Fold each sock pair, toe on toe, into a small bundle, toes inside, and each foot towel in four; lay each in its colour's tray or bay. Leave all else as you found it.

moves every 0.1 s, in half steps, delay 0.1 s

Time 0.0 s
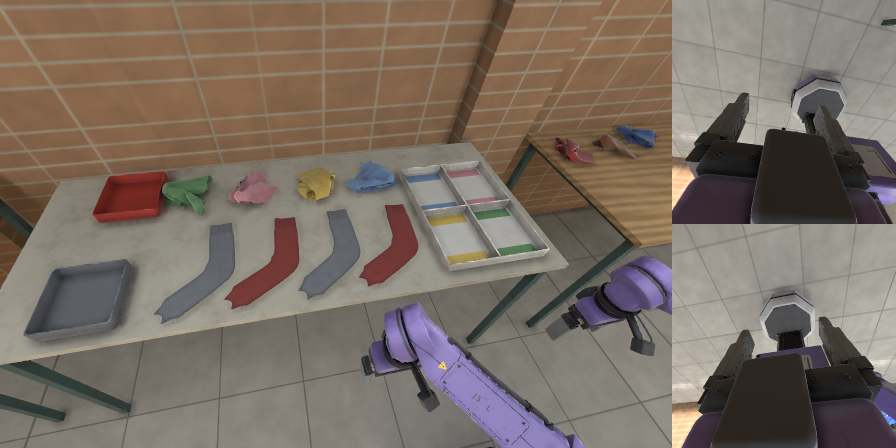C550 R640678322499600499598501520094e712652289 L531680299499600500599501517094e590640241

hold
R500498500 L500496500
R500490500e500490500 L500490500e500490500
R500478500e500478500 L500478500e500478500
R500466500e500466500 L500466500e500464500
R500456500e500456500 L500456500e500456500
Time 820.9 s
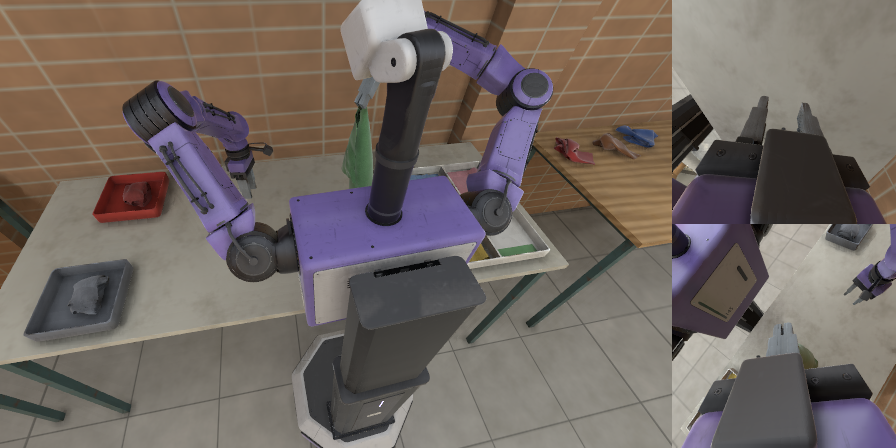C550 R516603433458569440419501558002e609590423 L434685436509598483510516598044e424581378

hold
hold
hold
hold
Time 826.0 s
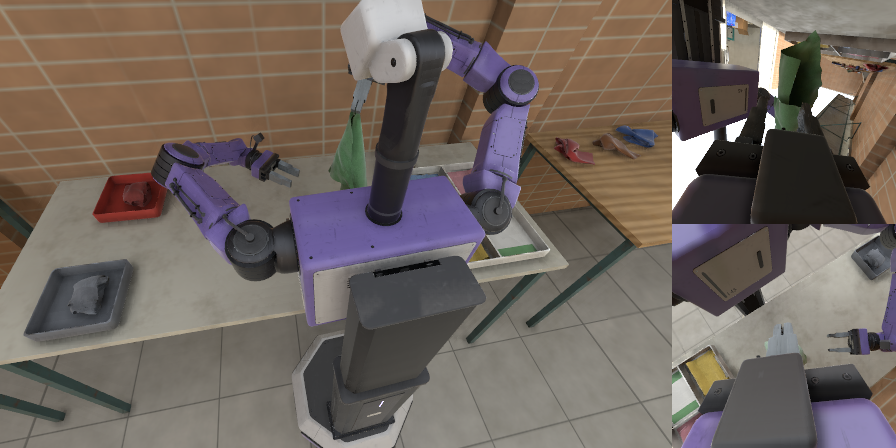C550 R513603426473573438404484522002e601589426 L472675443589518458543497590043e415624395

R492500482510474509500 L516514502500514500500
R493500483510476509500 L516514502500514500500
R494500485509476507500 L518514501503514501500
R497500486509476507500 L519514503503512501500
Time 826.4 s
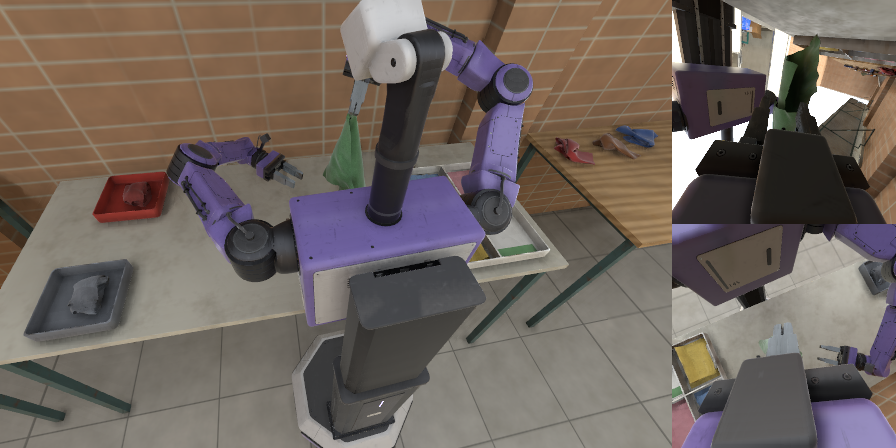C550 R512604423479576438403479508002e598589426 L474677444586517451550497587039e418626398

R497500488509476507500 L521514504501512502503
R497500493509476507500 L521512504500512500500
R498500494508476508500 L520512502500514500495
L520512502500512500500
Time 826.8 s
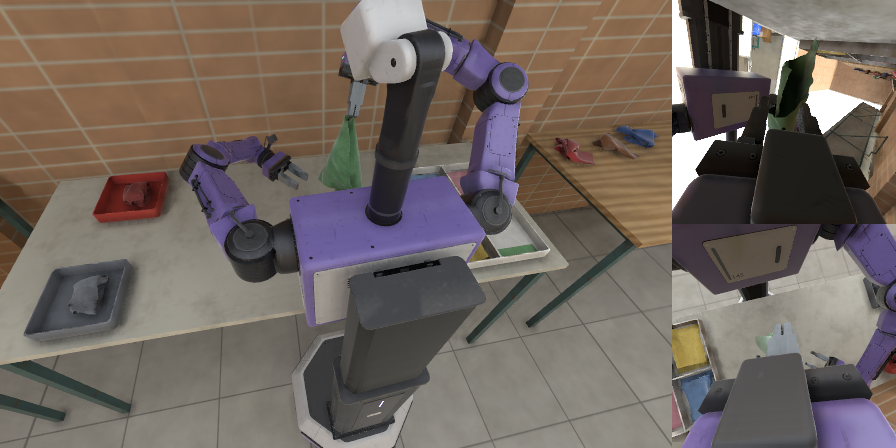C550 R511604421485579440404475490002e595588427 L478680445581518444557497582042e425630403

R499500498503492503500 L520512501500512500500
L522510500501512502500
R502500499 L522510500501514502500
L519510499501514502500
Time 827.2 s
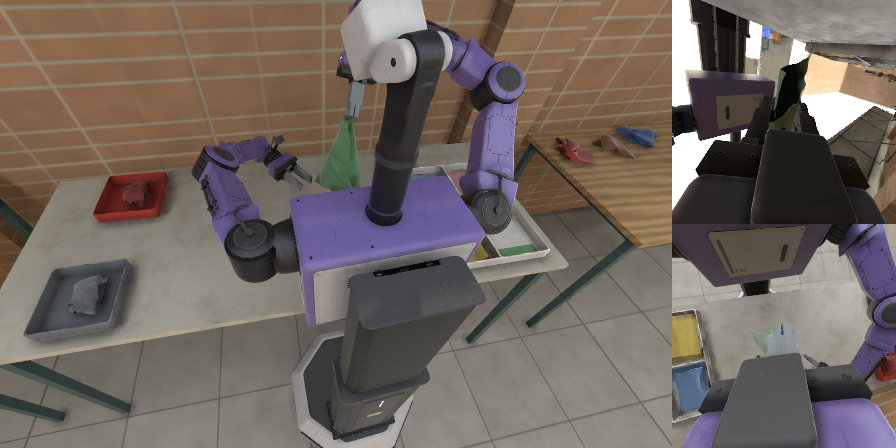C550 R511604421487580441405473485002e594588427 L481681445577518439563497578037e428632405

L517508499500512500500
L514506498500512500503
L513506499500512500500
L508504499501508502494
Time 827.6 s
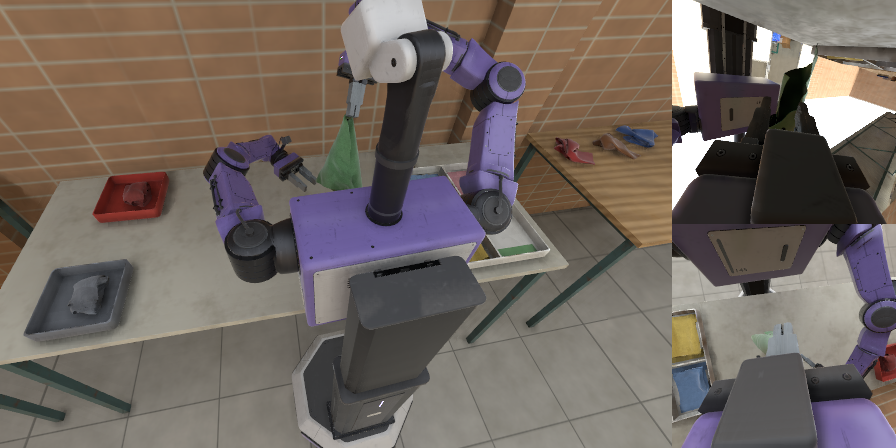C550 R511604421487580441405473485002e594588427 L484683445571519432569497572040e435636408

L504502500
hold
hold
hold
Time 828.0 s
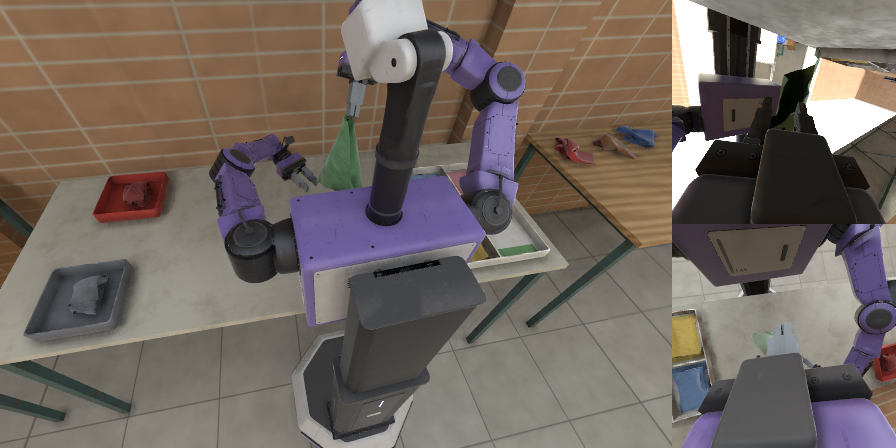C550 R512604421487580441405473485002e594588427 L485683445569520430571498570034e436637408

hold
hold
hold
hold
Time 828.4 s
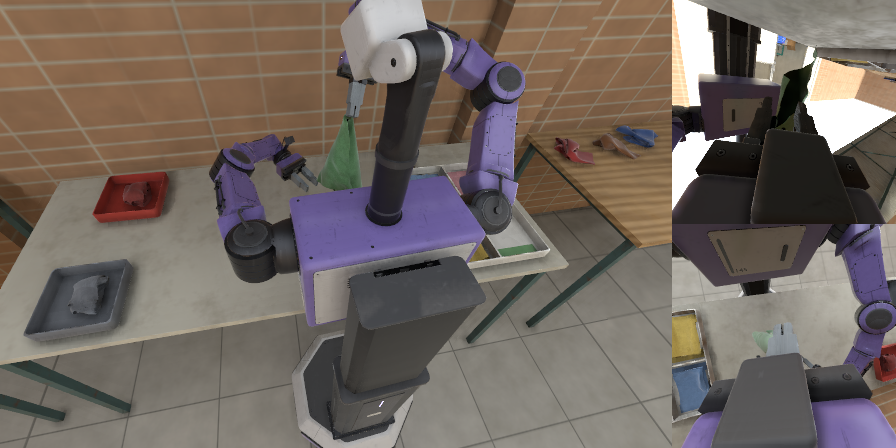C550 R511604421487580441405473485002e594588427 L485683445569520430571498570034e436637408

hold
hold
hold
hold
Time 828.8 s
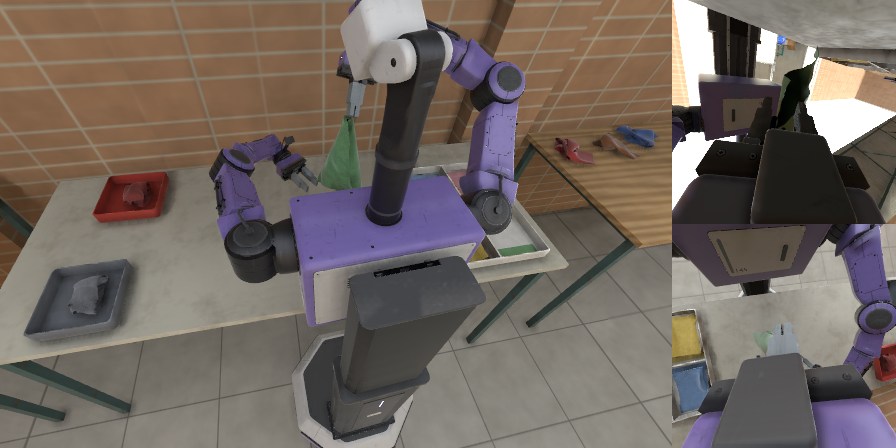C550 R511604421487580441405473485002e594588427 L485683445569520430571498570034e436637408

hold
hold
hold
hold
hold
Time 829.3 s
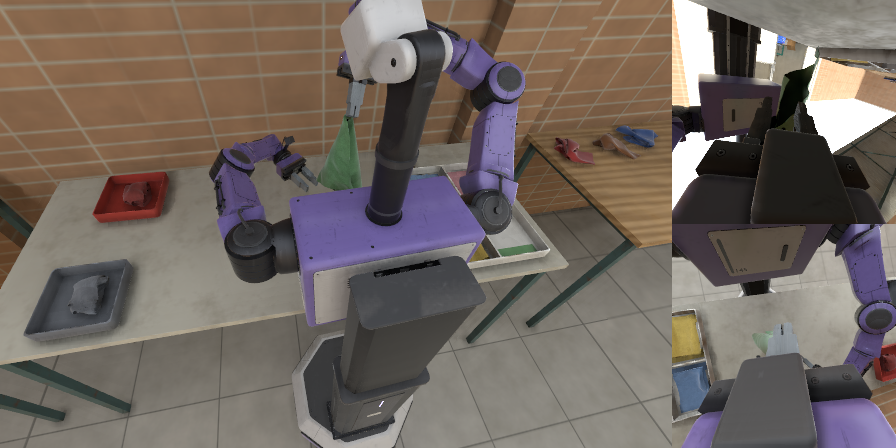C550 R511604421487580441405473485002e594588427 L485683445569520431571498570034e436637408

hold
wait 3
L513500488500502500500
L526502479
L538504467500504500500
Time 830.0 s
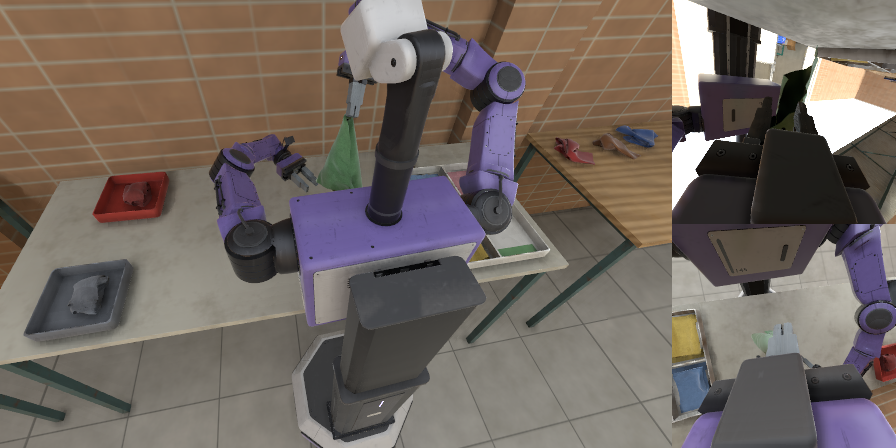C550 R511604421487580441405473485002e594588427 L485684444569520430571498570034e436636408

L543506463
L546508459
L545508462502502499500
L542508461
